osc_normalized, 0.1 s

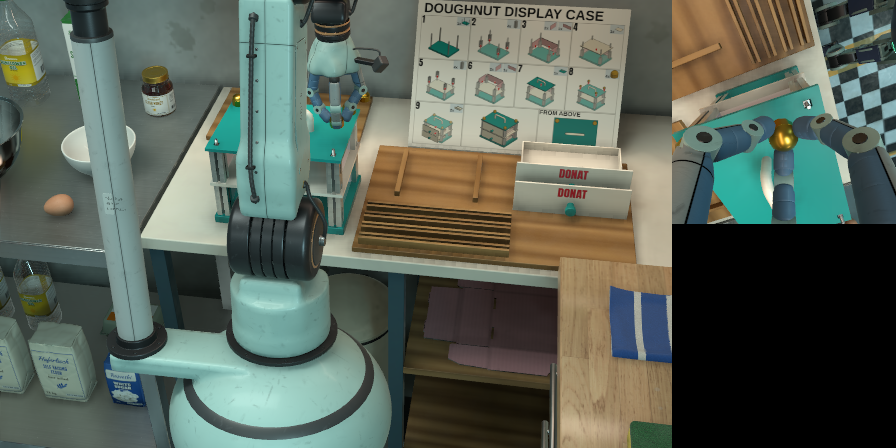R 363 -18 227, -8 -3 -100, -63 77 3, 19, tips 0 -17 146, 14 9 146, -16 9 146. Base. Camera -1022 -283 1088, 77 15 -61, 17 -99 -3

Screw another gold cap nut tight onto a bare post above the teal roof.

[-0.032, 0.003, -0.014, -0.011, 0.027, 0.110, 0.95, 0.000, 0.010, -0.003, -0.009, -0.003, -0.006, 0.010, -0.004, -0.008, 0.000, 0.000, 0.000]
